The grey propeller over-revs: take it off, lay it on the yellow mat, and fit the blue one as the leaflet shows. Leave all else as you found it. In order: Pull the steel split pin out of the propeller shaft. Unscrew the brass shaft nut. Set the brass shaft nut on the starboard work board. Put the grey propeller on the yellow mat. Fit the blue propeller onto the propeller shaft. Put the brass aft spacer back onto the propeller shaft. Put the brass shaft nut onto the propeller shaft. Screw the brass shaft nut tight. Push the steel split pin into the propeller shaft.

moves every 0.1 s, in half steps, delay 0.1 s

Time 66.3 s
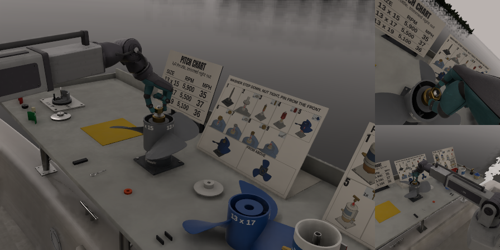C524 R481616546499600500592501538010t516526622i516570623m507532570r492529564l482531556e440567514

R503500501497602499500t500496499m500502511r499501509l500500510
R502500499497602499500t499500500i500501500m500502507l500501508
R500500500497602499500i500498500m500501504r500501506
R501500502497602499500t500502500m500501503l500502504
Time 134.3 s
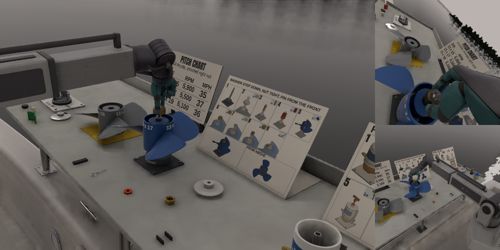C524 R481615548500600500502500600034t516515622i523563623m506564623r492528565l483530557e464567505

R501490502
R501492502
hold
hold
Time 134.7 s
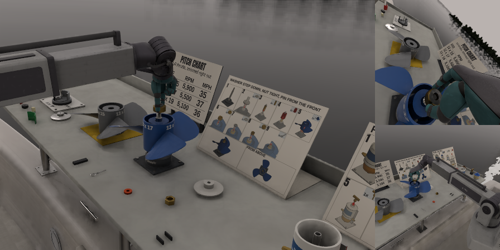C524 R481613548500600500502500600034t516515622i523563623m506564623r492528565l483530557e464565505

hold
Rt499517497r499501498l500501500
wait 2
R500502500
R500506500
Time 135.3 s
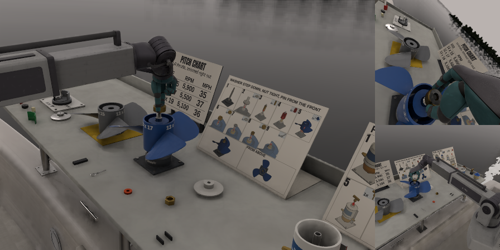C524 R481614548500600500502500600034t515515622i523563623m506564623r492529564l483531556e464565505

R500508500
R503508501
R503508501
R500510500
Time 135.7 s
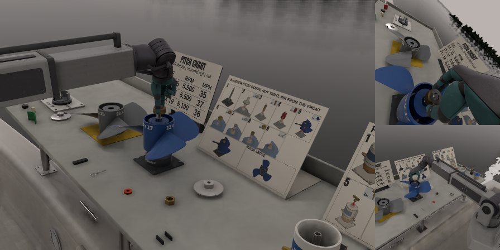C524 R481615548500600500502500600034t515515622i523563623m506564623r492529564l483531556e464567505

R500512500
R501514502
R501518502
R501522502
